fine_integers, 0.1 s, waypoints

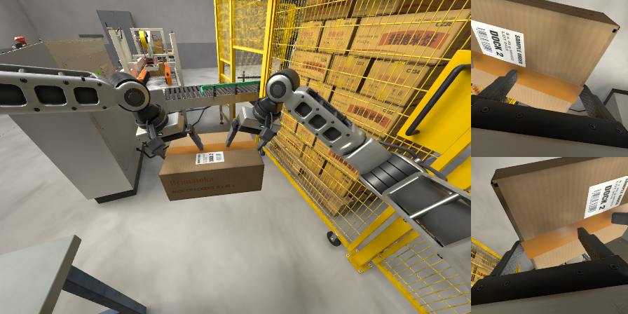R 537 -98 180, 29 33 -90, -9 94 31, 97. L 539 97 175, 29 -27 -92, 8 96 -26, 110. Base. Head -8 38. Camera 127 -12 458, 78 -11 -62, -14 -99 0
53731,-9796,18048,-654,27978,4717,9675,53883,9670,17522,517,28116,-3832,11000,0,0,0,-1394,6626

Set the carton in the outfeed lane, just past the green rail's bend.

53510,-9086,18341,-959,27844,5240,9528,53605,8886,17871,543,27983,-4162,11000,3996,0,0,-1495,6610
